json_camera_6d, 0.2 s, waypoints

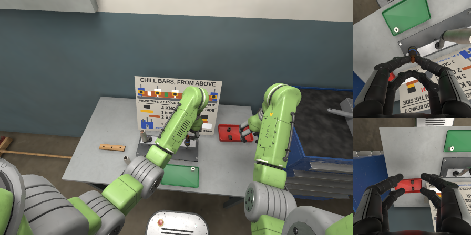R 319 84 700, 0 57 82, -100 -7 4, 35, tips 18 -26 146, 18 26 146, -18 26 146, -18 -25 146. L 66 77 779, 0 57 82, -86 -41 29, 7, tips 18 12 145, 18 -10 145, -18 -4 146, -18 5 145. Base. Head 5 55. Camera 1664, 0 -57 -82
{"right": {"position": [0.319, 0.084, 0.700], "rotation": [-0.078, 0.818, -0.570, -0.997, -0.065, 0.043], "gripper": 0.035, "thumb": [0.018, -0.026, 0.146], "index": [0.018, 0.026, 0.146], "middle": [-0.018, 0.026, 0.146], "ring": [-0.018, -0.025, 0.146]}, "left": {"position": [0.066, 0.077, 0.779], "rotation": [-0.502, 0.708, -0.496, -0.865, -0.410, 0.290], "gripper": 0.007, "thumb": [0.018, 0.012, 0.145], "index": [0.018, -0.010, 0.145], "middle": [-0.018, -0.004, 0.146], "ring": [-0.018, 0.005, 0.145]}, "base": [0.000, 0.000, 0.000], "head": [0.086, 0.959]}

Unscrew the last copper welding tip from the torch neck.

{"right": {"position": [0.319, 0.084, 0.700], "rotation": [-0.078, 0.818, -0.570, -0.997, -0.066, 0.042], "gripper": 0.036, "thumb": [0.018, -0.026, 0.146], "index": [0.018, 0.026, 0.146], "middle": [-0.018, 0.026, 0.146], "ring": [-0.018, -0.025, 0.146]}, "left": {"position": [0.064, 0.074, 0.779], "rotation": [-0.352, 0.766, -0.538, -0.936, -0.286, 0.205], "gripper": 0.000, "thumb": [0.019, -0.018, 0.127], "index": [0.018, 0.029, 0.115], "middle": [-0.018, 0.038, 0.110], "ring": [-0.018, -0.038, 0.110]}, "base": [0.000, 0.000, 0.000], "head": [0.087, 0.959]}
